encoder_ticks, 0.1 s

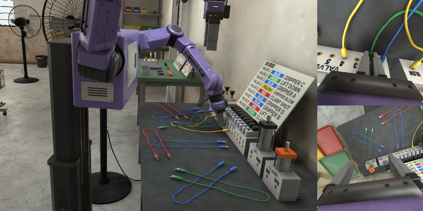R joints 170 32 42 105 5 -109 78, 392 -163 459, 0 0 -100, 0 100 0, 94. L joints 110 52 40 105 -90 -54 82, 527 294 43, 27 4 -96, -16 99 0, 11. Torso joints 829. Base. Camera 305 -1079 541, -6 95 -30, 100 8 5
3981,2410,2528,3240,2103,806,2939,94,3294,2641,2507,3246,1021,1428,2983,11,829,0,0,2048

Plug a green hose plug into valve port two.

3980,2410,2528,3240,2103,806,2939,94,3293,2641,2507,3246,1020,1429,2984,22,829,0,0,2048
